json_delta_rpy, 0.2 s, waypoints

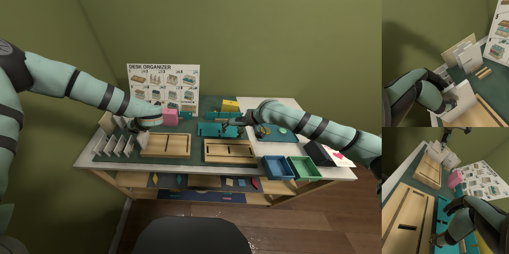R 509 -170 912, 0 0 -100, 50 87 0, 54, tips 12 6 104, 17 73 105, 3 73 105. L 493 246 936, 29 2 -96, -1 -100 -3, 22, tips 13 -22 104, 18 -57 105, 3 -56 105. Base. Camera 133 2 1383, 66 3 -75, 4 -100 0

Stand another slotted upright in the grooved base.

{"right": {"position": {"x": 0.0, "y": -0.4, "z": 0.5}, "thumb": {"thumb_x": 0.1, "thumb_y": 0.3, "thumb_z": 0.0}, "index": {"index_x": 0.1, "index_y": -0.6, "index_z": 0.3}, "middle": {"middle_x": 0.4, "middle_y": -1.3, "middle_z": 0.1}}, "left": {"position": {"x": 1.5, "y": -0.3, "z": 12.4}, "rotation": {"roll": -0.2, "pitch": 0.8, "yaw": 0.0}, "grip": 0.28, "thumb": {"thumb_x": 0.0, "thumb_y": -0.1, "thumb_z": 0.0}, "index": {"index_x": 0.8, "index_y": -0.5, "index_z": 0.0}, "middle": {"middle_x": 0.0, "middle_y": -0.1, "middle_z": 0.0}}, "base": {"forward": 0.7, "left": -0.6, "turn_left": 0.0}}
